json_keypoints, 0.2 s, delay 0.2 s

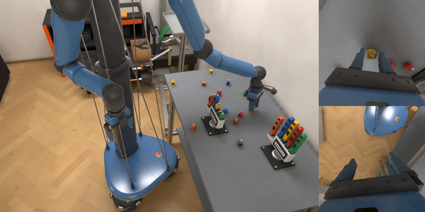R 210 -205 989, 0 0 -100, 0 100 0, 94. L 482 510 841, 21 2 -98, 8 -100 0, 42. Base. Camera 762 -500 1770, -50 48 -72, 68 73 1
{"right": {"points": [209.8, -205.1, 1109.4, 209.8, -262.1, 989.4, 209.8, -148.1, 989.4]}, "left": {"points": [457.0, 507.8, 958.1, 484.3, 478.7, 840.8, 479.4, 540.5, 840.7]}, "base": [0.0, 0.0, 0.000]}

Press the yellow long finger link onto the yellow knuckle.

{"right": {"points": [209.7, -205.2, 1109.3, 209.7, -262.3, 989.3, 209.6, -148.3, 989.3]}, "left": {"points": [456.0, 507.1, 950.6, 483.2, 483.3, 833.2, 479.1, 535.1, 833.3]}}
